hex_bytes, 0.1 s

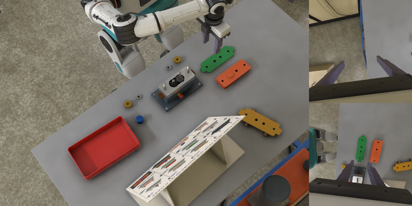R 132 1488 957, 1 100 0, 62 -1 -79, 53. L 511 1504 1215, 0 100 0, -76 0 -65, 128. Base. Camera 2562, -5 90 43, 100 6 0

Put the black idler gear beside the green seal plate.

7138037F1800800800A63800800800800800800000800800800
